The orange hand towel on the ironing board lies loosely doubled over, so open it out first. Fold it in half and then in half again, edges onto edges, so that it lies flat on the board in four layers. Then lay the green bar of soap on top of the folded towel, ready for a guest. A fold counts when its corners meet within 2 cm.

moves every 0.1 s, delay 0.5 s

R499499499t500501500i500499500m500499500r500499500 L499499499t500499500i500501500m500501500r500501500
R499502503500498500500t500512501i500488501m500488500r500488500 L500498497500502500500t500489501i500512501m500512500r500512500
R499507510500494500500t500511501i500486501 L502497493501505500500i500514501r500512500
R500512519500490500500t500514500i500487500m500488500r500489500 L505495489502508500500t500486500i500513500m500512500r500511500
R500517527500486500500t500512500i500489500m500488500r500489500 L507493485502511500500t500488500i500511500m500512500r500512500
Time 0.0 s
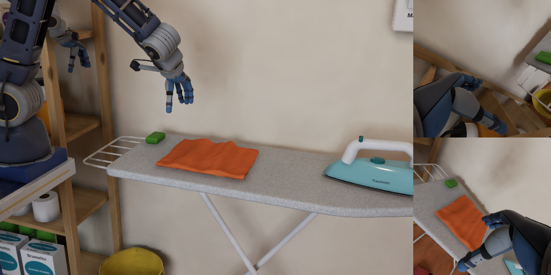C521 R480585531500600500535500594081t513490603i518589604m503590605r489590602e409491506 L388576617500600500466500406081t513510603i518411604m503411605r489410602e327487544

R499520530500484500500t500513500i500488500m500488500r500488500 L507492483502512500500t500487500i500512500m500512500r500512500
R499520530500483500500t500513500i500488500m500488500r500488500 L507493483502513500500t500487500i500511500m500512500r500512500
R500519530501483500500t500502500i500499500m500498500r500493500 L507493483502513501500t500494500i500502500m500501500r500506500
R500519530501483499500t501513498i500494499m500497499r500494500 L507493483502513501500t501480496i500510498m500505499r500506500
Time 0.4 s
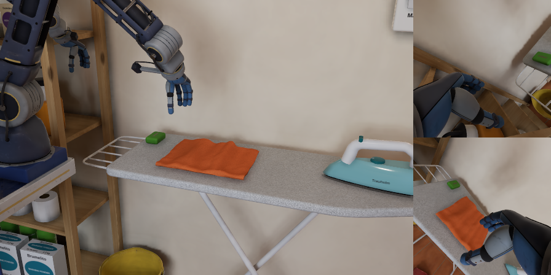C521 R480588534500600500529500596065t513500604i518577605m503579605r489579602e410491507 L388575615500600501461501408066t513500604i518423605m503421605r489421602e326487543

R500520530500484499500t500503500i500497500m500495500r500496500 L507492483501513500500t500499500i500502500m500501500
R499519530500484500500t500503500m500495500 L507492483501513500500t501485496i500512498m500508498
R499519529500484500500i500500501m500498500 L507493483502513500500t499506502i500498501m500503501
R499519529500483500500t501515496i500491498m500497499 L507493483502513500500m500502500
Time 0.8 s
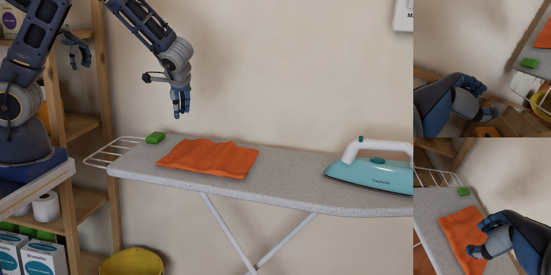C521 R480597548500600500504500600036t513515604i518563605m503565605r490565602e421496510 L392572608500600504444503417037t513485604i518437605m503435605r490435602e323486540

R500519530500483500500t500501500i500498500m500499500 L508493483502513500500
R500519530501484500500t500497501i500501500 L508493483502513500500t500504500
R500520530501484500500 L507493483502514501500
R500520530500484500500 L507493483502514501500
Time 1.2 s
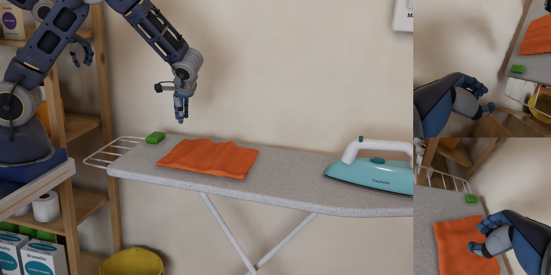C521 R480606562500600500479500598029t513519604i518560605m503561605r490561602e431503516 L396569602500600507429505430020t513474603i518445604m503439604r490439602e321485536

R499519531499484499500 L507492483502513500500
R499519531499483498500 L507492483502513500500
R499519532499483498500 L507493484502513500500
R499519532498484497500 L507493484501512501500
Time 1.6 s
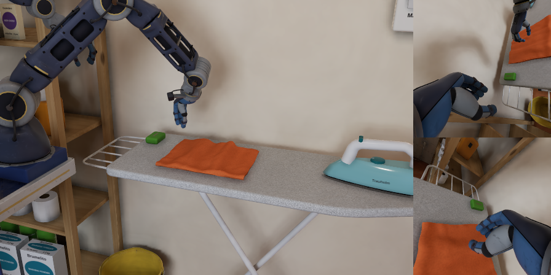C521 R480615575500600500454500589025t513522604i518558605m503560605r490561602e441513523 L400567594501600510416506446029t512481605i518440606m503440605r490439602e319485534

R499518531497485496500 L505494486501510501500
R499517531497485495500 L503496490501507500500
R499516530497485494500 L501497495501504500500
R499514528496486494500
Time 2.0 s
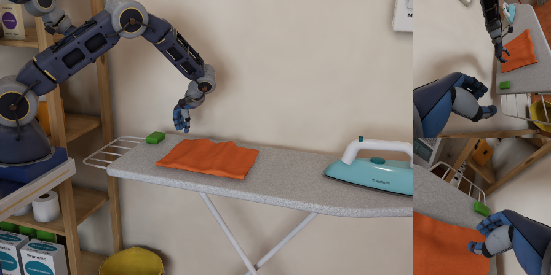C521 R480624589501600499433502574028t513519605i518559605m503560605r490561602e447525534 L403564587503599512407507465030t512482604i518440606m503440605r490439602e317485532

R499511522496489495500
R499507515498493496500
R499503508499496498500
hold
